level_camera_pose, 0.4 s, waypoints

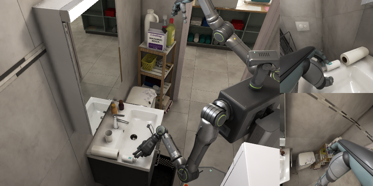R 268 585 1448, 0 100 0, -50 0 87, 114, tips 18 -13 147, 25 124 148, 5 125 149, -15 125 145, -33 123 122. L -29 1367 890, -58 81 14, 39 12 91, 47, tips 18 -23 148, 28 -87 149, 8 -88 149, -12 -48 78, -25 -46 71. Camera 1532, 0 66 75, 100 1 0
R567646612500600500450500587114t500500500i500500500m500500500r500500500l500500500 L493842473442581514539512591047t500500500i500500500m500500500r500500500l500500500

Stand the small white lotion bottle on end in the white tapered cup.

L493839459434574512529510595047
